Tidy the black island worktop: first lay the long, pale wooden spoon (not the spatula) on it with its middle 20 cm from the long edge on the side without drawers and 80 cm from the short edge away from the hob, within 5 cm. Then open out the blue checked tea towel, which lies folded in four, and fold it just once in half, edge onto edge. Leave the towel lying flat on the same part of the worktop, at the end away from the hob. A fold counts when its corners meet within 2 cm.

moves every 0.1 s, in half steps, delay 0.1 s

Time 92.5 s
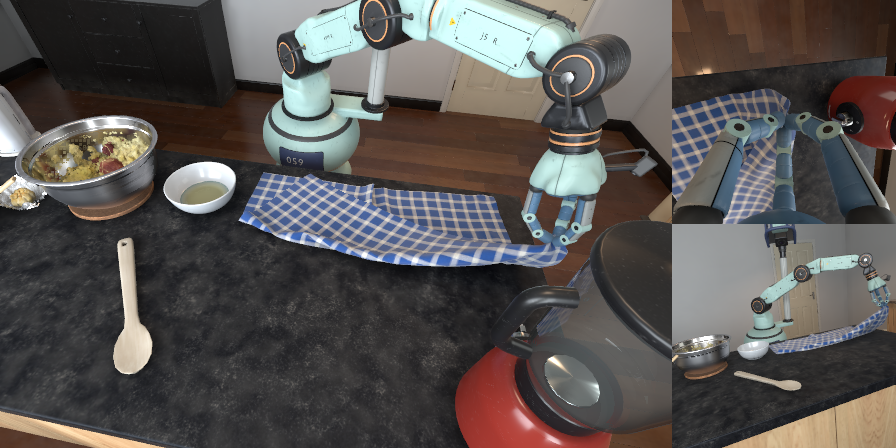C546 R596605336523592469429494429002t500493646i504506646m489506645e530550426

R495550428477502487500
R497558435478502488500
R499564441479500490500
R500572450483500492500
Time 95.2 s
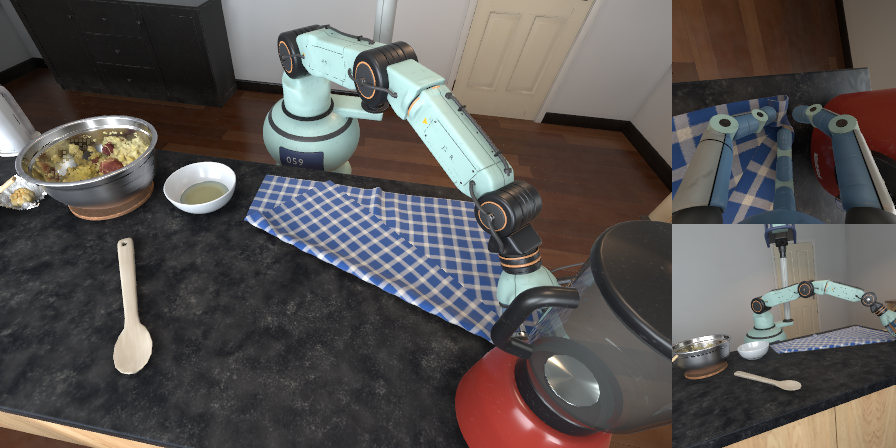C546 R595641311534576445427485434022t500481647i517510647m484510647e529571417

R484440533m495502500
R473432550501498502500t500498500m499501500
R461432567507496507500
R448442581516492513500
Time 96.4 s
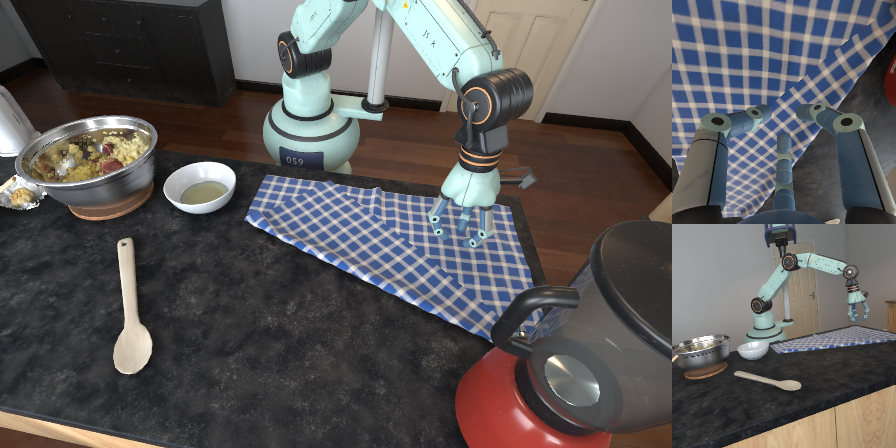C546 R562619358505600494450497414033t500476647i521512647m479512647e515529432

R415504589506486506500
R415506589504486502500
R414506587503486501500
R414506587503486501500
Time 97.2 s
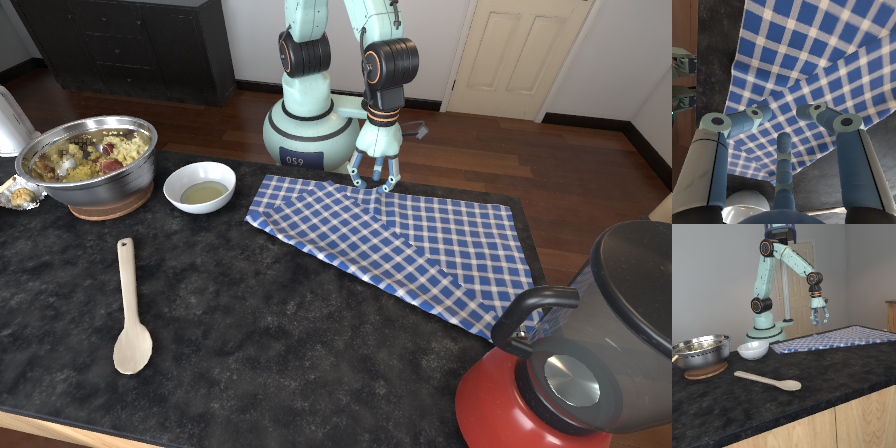C546 R525622398501600499471499404032t500476647i521512647m479512647e494504459

R419508584501486502500
R426514576502488503500
R444530557502492503500
R466544532501494502500
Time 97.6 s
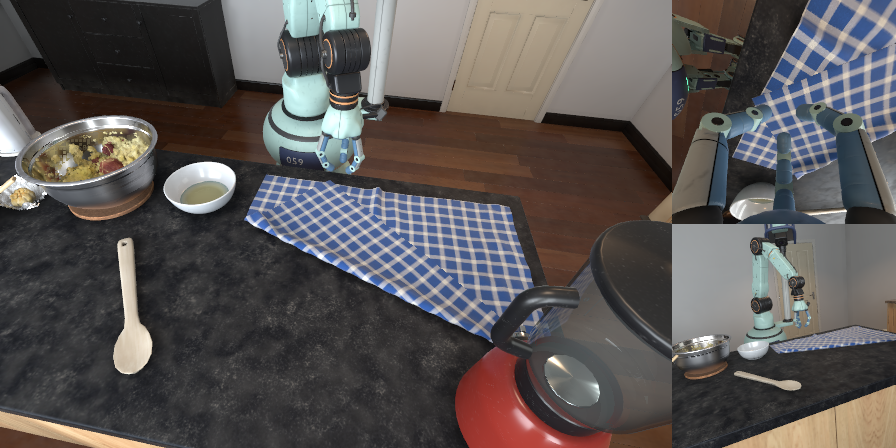C546 R506625418500600500482500402032t500476647i521512647m479512647e485498473

R486548515
R494544506
R498526501
R500508500
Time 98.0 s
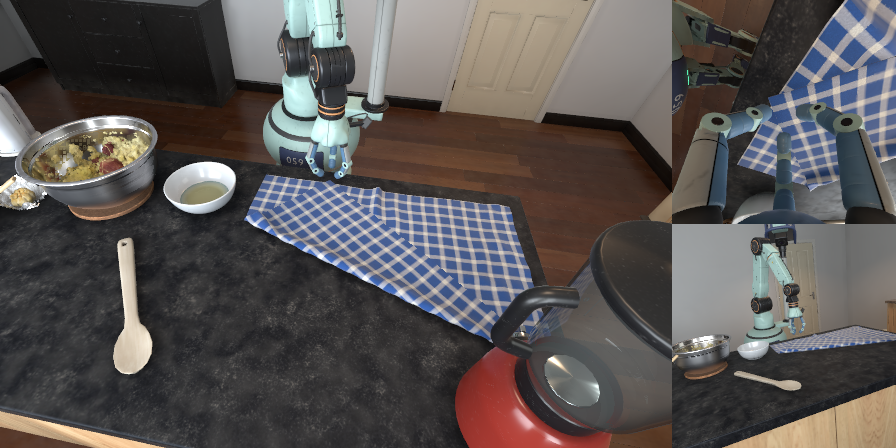C546 R502634421500600500484500401033t500476647i521512647m479512647e486500468

hold
hold
R496516498500502500500
R493532497500504500500
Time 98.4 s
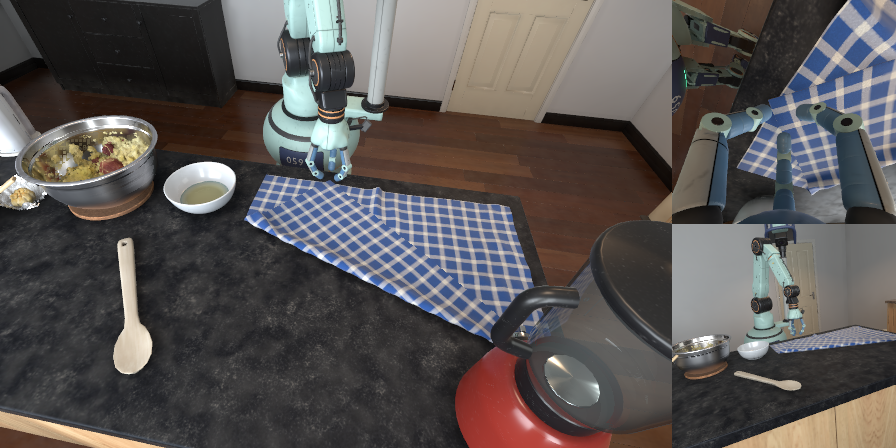C546 R502635421500600500484500401033t500476647i521512647m479512647e486500467

R493536497500504500500
R494532499500504500500
R496520501
hold
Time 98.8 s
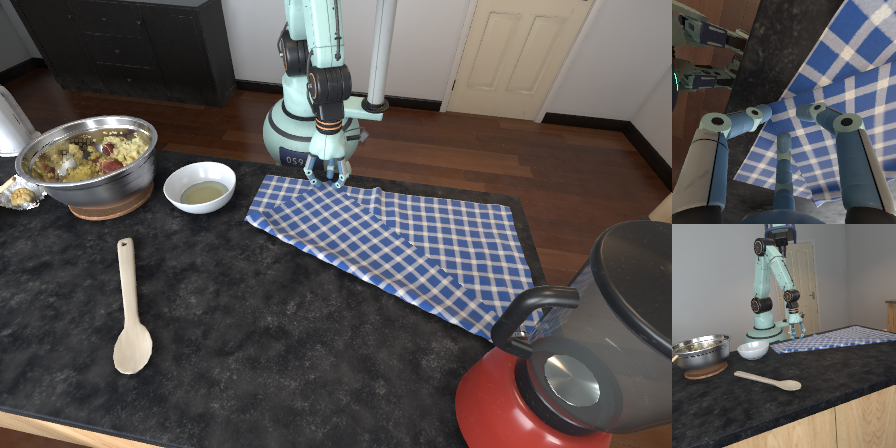C546 R501642421500600501480501402033t500476647i521512647m479512647e488503459

hold
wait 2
R500502500
hold
R500504500
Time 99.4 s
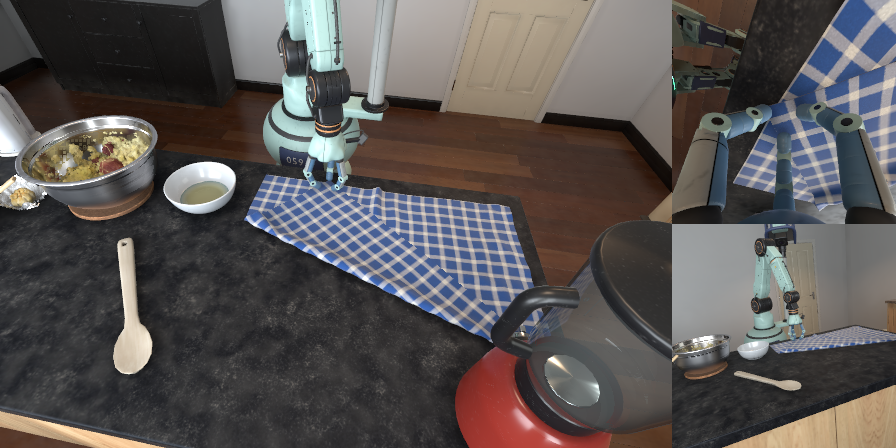C546 R501643421500600500480500402032t500476647i521512646m479512646e488503459

hold
Ri500501500
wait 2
Rt500505500i496498500m504498500
hold
Rt500505500
Rt500505500i496498500m504498500
Rt500505500i496498500m504498500
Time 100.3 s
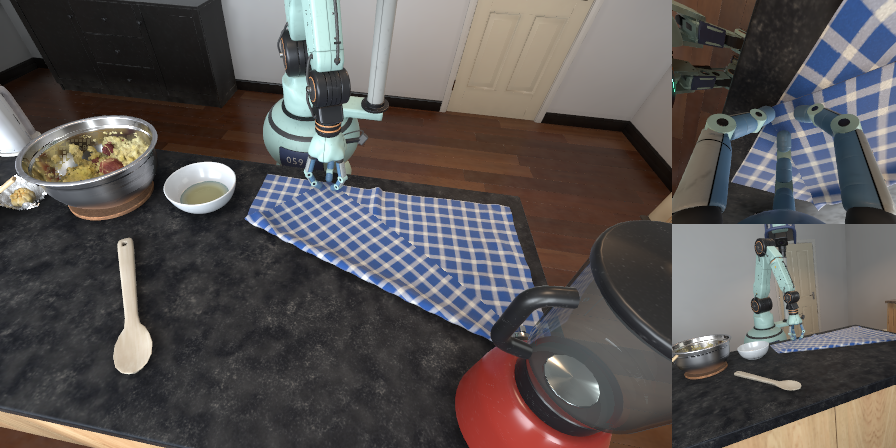C546 R501643421500600500480500402024t500481647i518510646m482510646e488503459

Rt500505500i496498500
Rt500505500i495498500m504498500
Rt500505500i495498500m504498500
Rt500505500i495497500m504498500
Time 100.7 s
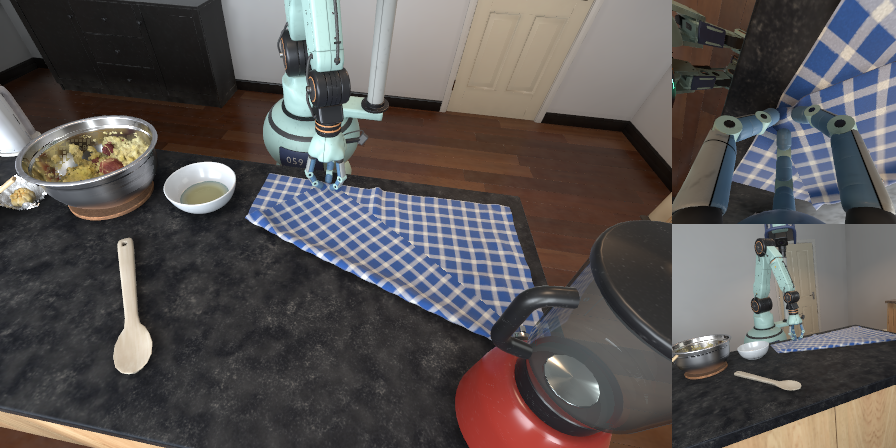C546 R501643421500600500480500402017t500486647i516509647m484509647e488503459

Rt500506500i494497500m505497500
Rt500506499i498499499
Rt500506499m505497499
R498504501t500506499i500500499m506496499
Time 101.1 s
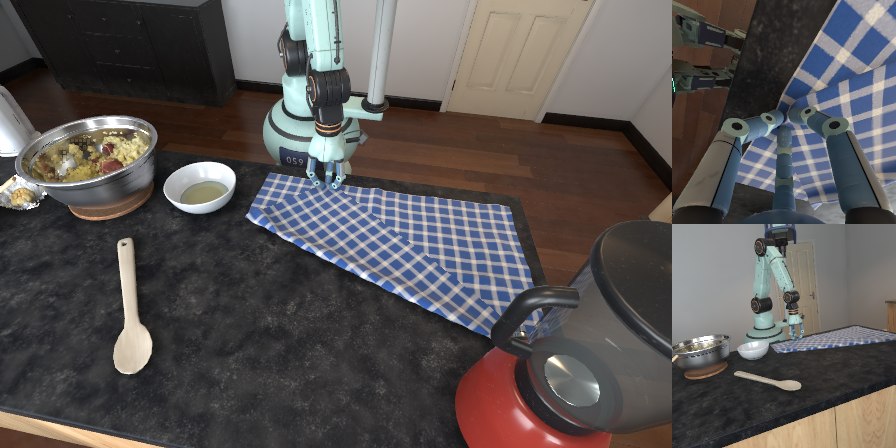C546 R501643421500600500480500402008t500492647i512507647m487507647e488503459

Rt500505500m502499499
Rt500505500
Rt500505497i494496497m508495496
R500502500t500514491i482489489m520488488
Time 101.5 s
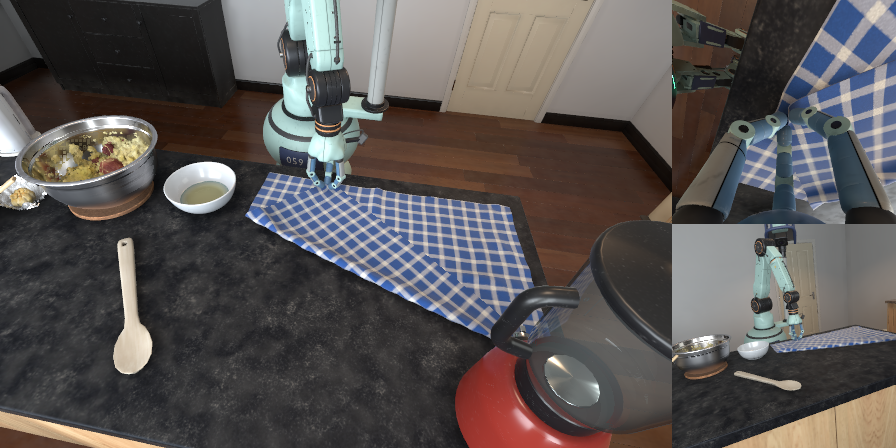C546 R501643421500600500480500402006t500496647i513508647m488508647e488503460

Rt500521484i472483479m530481477
R500502500t500524483i470482476m531481474
hold
hold
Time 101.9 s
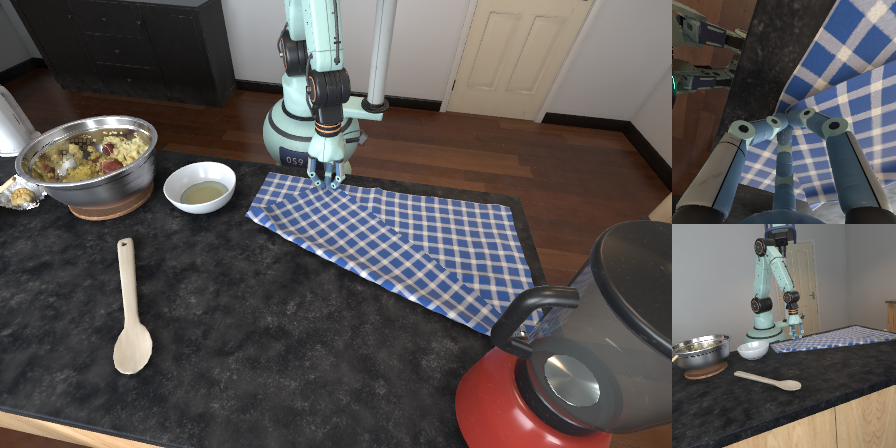C546 R501643421500600500480500402001t500497646i510507645m491506646e488503459

hold
R500480493500504500500
R499458481500506500500
R493444464500512500500
R485446452500516500500
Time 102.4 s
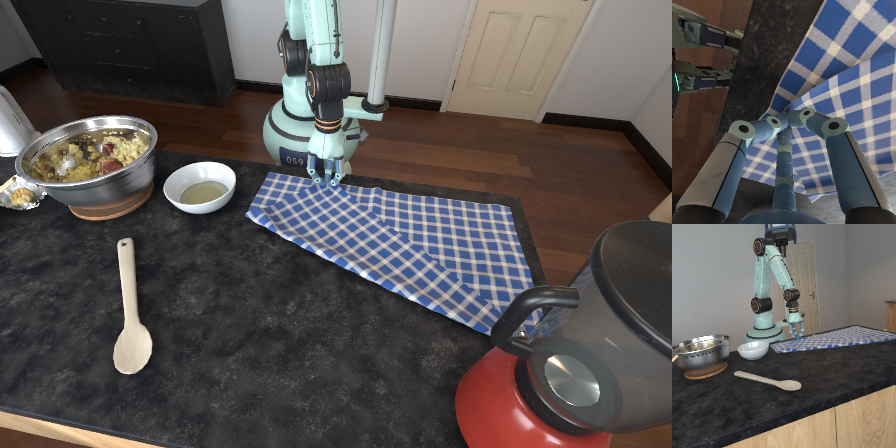C546 R501638419500600500478500402001t500497646i510506645m491506646e487502463

R489466466500510500500
hold
hold
hold
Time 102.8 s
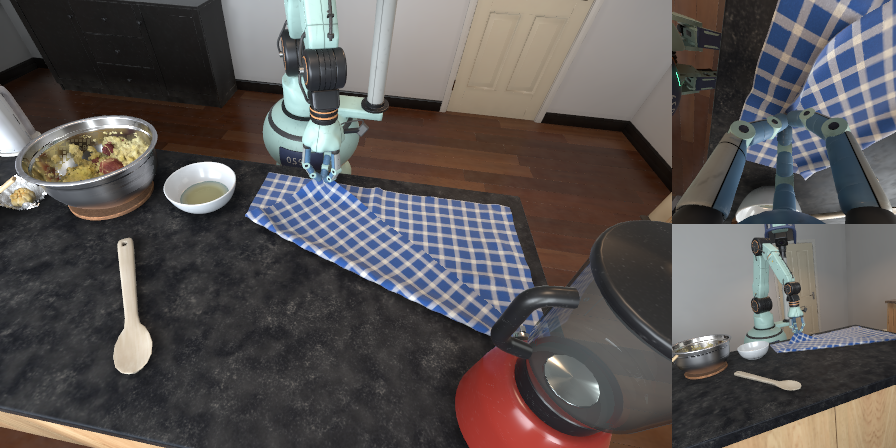C546 R499631412500600500471500404000t500498646i509506645m491506646e485501466

R486482468500510500500
R472466437500520500500
R464466425500522500500
R463472424500520500500
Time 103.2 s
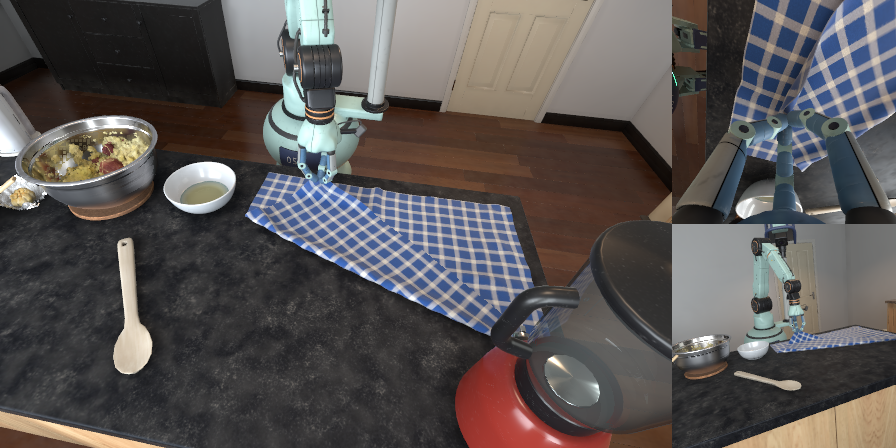C546 R495626404500600500462500408000t500498646i509507645m491506646e484502463

R460478423500518500500
R460482423498514501500
R459486421498512501500
R458490424498512501500
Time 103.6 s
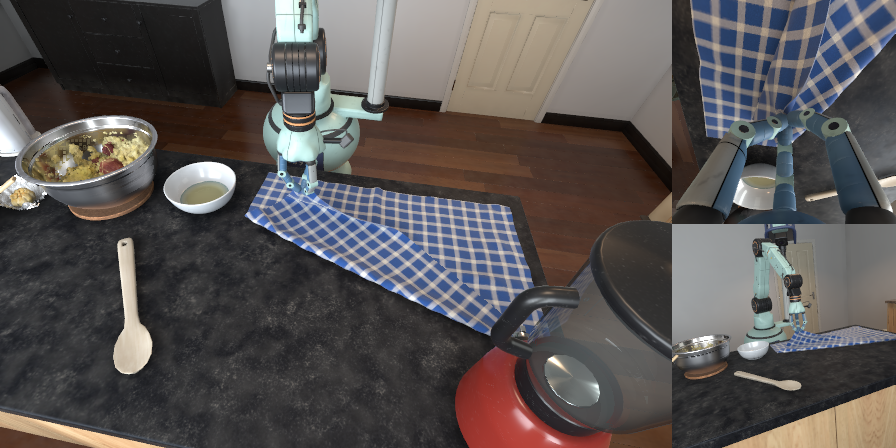C546 R486621386500600500451500413000t500498646i509507645m491506646e482506454

R458494424498512501500
R457496423498512501500
R455500422500512500500
R453502423500512500500
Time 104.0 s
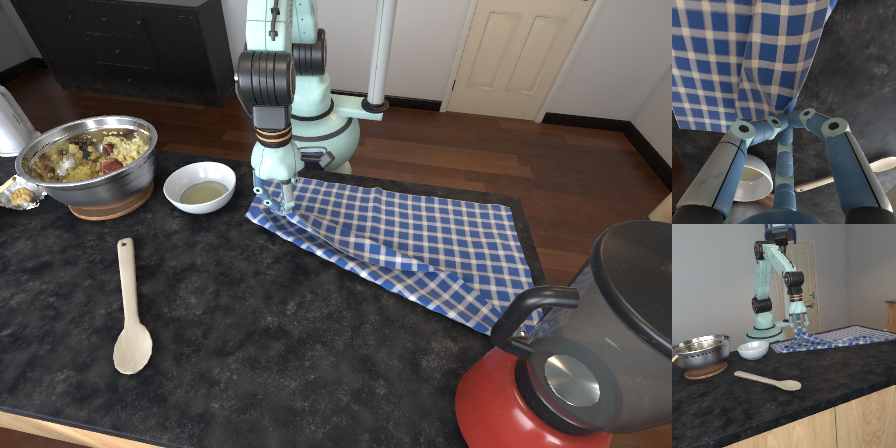C546 R478620372500600500444500417000t500498646i509507645m491506646e480511445

R454506425498510501500
R457510425498512501500
R455514427498512501500
R452516426498512501500
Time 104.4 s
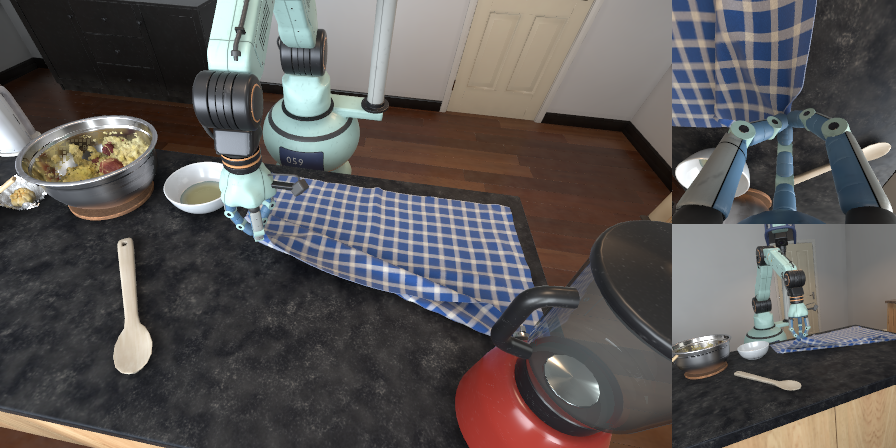C546 R468621355501600501437501423000t500498646i509507645m491506646e476521432

R454520428498514501500
R455526429498514501500
R454532432498514501500
R453540438498516501500
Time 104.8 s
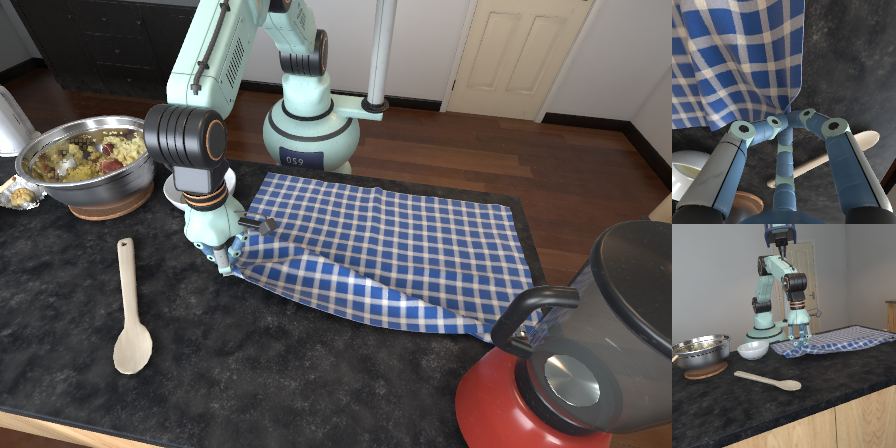C546 R456626337500600501428501430000t500498646i509507645m492507646e469541417

R456550445498518501500
R461554454496520501500
R470550467496518501500
R480540482496514501500
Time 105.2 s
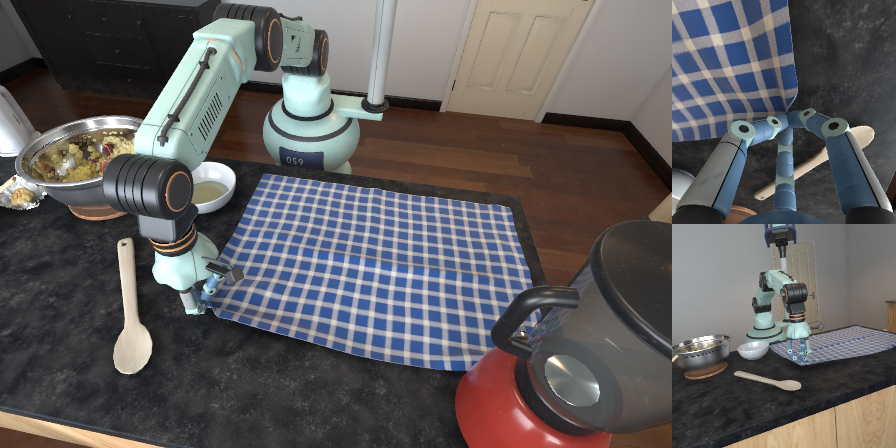C546 R447637326500600500419500441000t500498646i509507645m492507646e464561409

R491522494
R497508499498502501500
hold
hold
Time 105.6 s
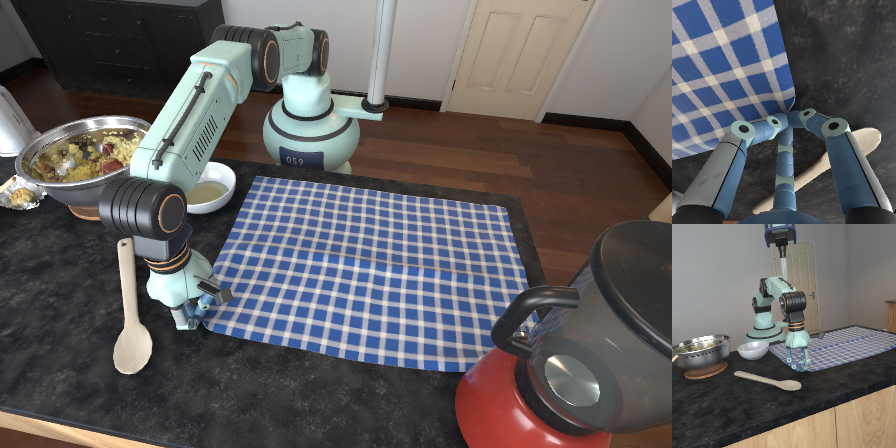C546 R445641324500600499417499445000t500498646i509507645m492507646e464563408

hold
Rt500522484i473483478m529481475
Rt500513490i481487485m521486483
Rt500493498i498497496m503497495
Rt500482501i510504501m489505500
Rt500479502i512507502m487507501
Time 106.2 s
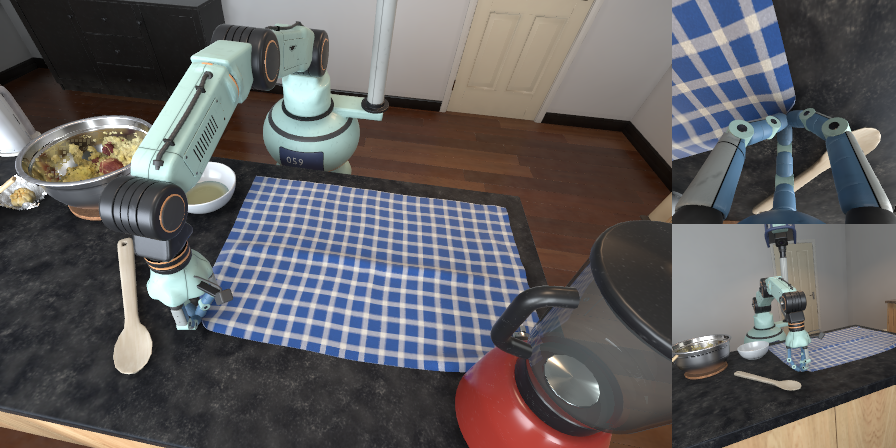C546 R445641324500600498417499445001t500495645i510506645m491505646e464563409

Rt500481502i513508503m486508502
Rt500492500i507504501m493504501
Rt500499500i502501500m498501500
hold
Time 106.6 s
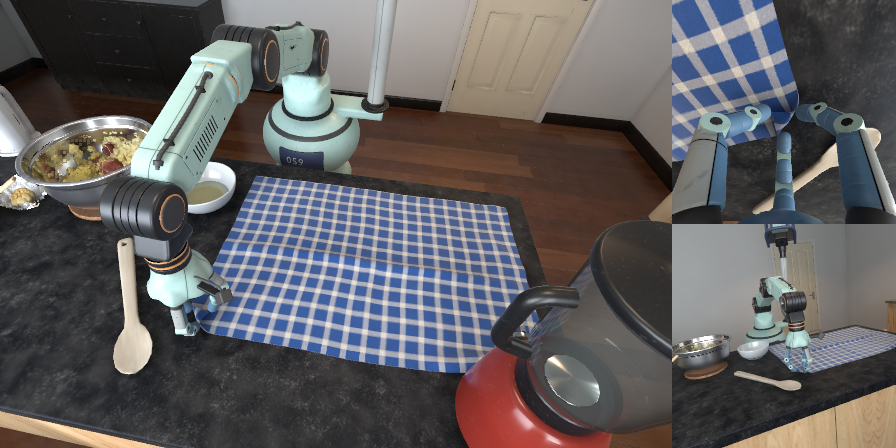C546 R445641324500600498417499445034t500475646i522513646m478512646e464563409

hold
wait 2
R500480500500498500500
R500464500500492500500
R500468500500474500500
